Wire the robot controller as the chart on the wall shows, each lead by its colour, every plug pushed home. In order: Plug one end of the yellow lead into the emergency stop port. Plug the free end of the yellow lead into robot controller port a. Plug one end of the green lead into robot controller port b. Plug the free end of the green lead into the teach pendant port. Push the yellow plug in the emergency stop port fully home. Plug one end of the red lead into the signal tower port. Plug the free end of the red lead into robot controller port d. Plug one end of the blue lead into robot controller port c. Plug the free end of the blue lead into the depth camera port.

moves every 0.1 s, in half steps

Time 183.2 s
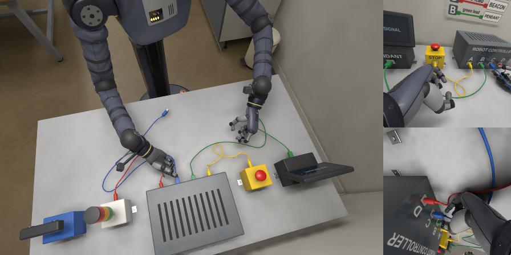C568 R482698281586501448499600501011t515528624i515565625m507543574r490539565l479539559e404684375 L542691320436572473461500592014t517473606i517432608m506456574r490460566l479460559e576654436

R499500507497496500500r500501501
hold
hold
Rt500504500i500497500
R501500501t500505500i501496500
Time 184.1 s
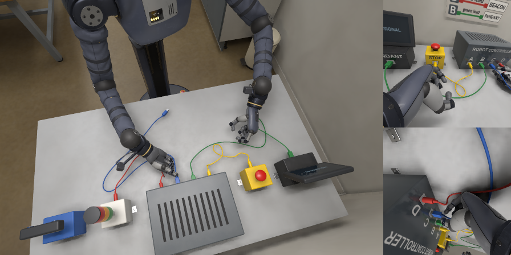C568 R482698282586500449500600500001t515536624i516560625m507543574r490540566l479539560e403684376 L542691320436572473461500592014t517473606i517432608m506456574r490460566l479460559e576654436

R501500493t500505500i500496500
R503498489i500496500
R507498487t500505500
R507498487t501504499i501495499
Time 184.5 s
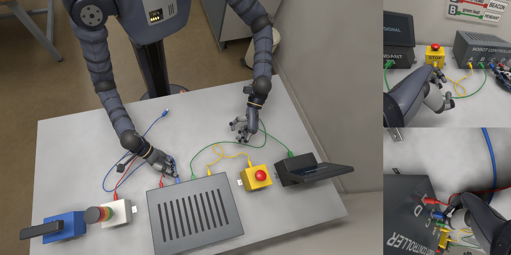C568 R483698280586501449500600501000t514539625i516558626m507543574r490540566l479539560e404684374 L542691320436572473461500592014t517473606i517432608m506456574r490460566l479460559e576654436

R500498483t502509497i502490497m500500498r500501498l500500498
R495498479m500500497r500500497l500500497
R501496479m500500497
R508494480m500500497r500500497l500500498
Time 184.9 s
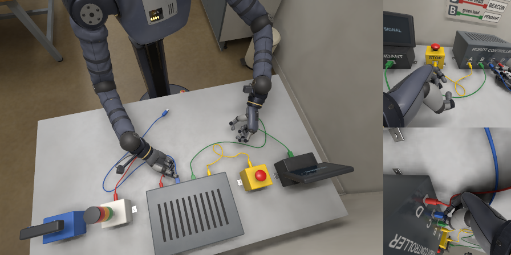C568 R482698279586501450500600501000t513540624i516558626m507543572r490540563l479539557e404684373 L542690321436572472461500592014t517473606i517432608m506456574r490460566l479460559e576654436

R505496480
R500500483t502509498i502489497m500500497r500501498l500501498
hold
R502498486
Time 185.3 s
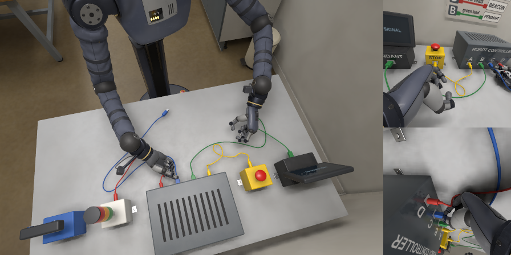C568 R482698279586501449500600501000t513541625i516558626m507544568r490541561l478540555e404684372 L542690321436572472461500592014t517473606i517432608m506456574r490460566l479460559e576654436

R505498486
Rt503510496i502488496r500501499
Rt503512496i502487496m500500499l500501499
Rt503513496i503486495m500501498r500501498l500501498
R504498487t503513496m500500498 L501500496500498500500
R503498491t502506497i501491496m500500501r500500501l501499500 L501486499500488500500
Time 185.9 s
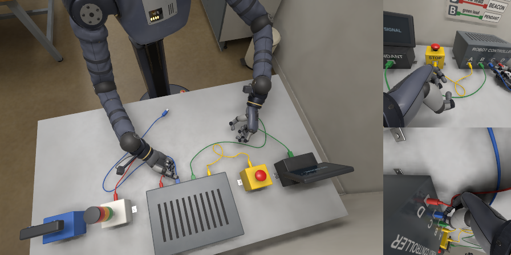C568 R482698279586501449500600501000t514541625i516557626m507544566r490542559l478541554e404684372 L542690321436572472460501592014t517473606i517432608m506456574r490460566l479460559e576654436

R501500496500500500500t502495499i500502499m500501503r500500503l500500502 L500470503501478499500
R500500497t501487500i499509500m499501505r500500504l501498504 L499462504503472500500
R497500500t501486500i499511500r500500504l501498503 L496464504500470500500
R483500509t501487500i499511500r500500502l501498503 L494468506500470500500
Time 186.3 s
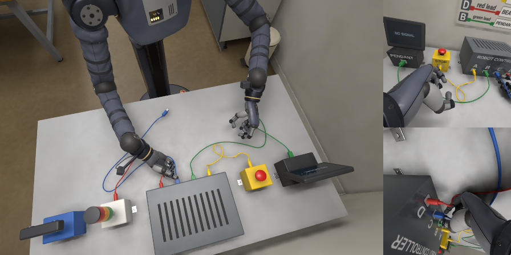C568 R482698278586501449500600501009t515530624i515564626m506545571r490542563l479539557e404684373 L542683321443572461444500583014t517473606i517432608m506456574r490460566l479460559e574657439

R468500525497500500500t500495500i499504500m500500502r500500502l500500502 L496470507500470500500
R460492536t500499500i500501500 L496470507500470500500
R460484542494498500500t500501500i500499500r500499501 L496474507500474500500
R470482535486488503500t500501500m500499501r500499501l500500501 L499484504500484500500
